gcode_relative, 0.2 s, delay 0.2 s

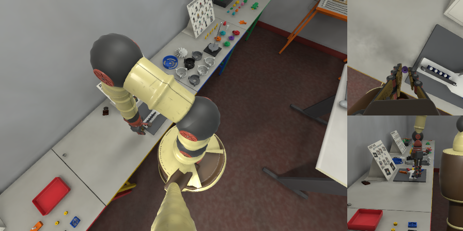R 360 72 74, 0 0 -100, 56 -83 0, 19. Camera 14 147 971, 26 -32 -91, -77 -64 0

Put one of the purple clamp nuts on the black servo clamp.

G91 G1 X4.0 Y-6.8 Z6.6 A0.1 B0.0 C7.7 S0.4
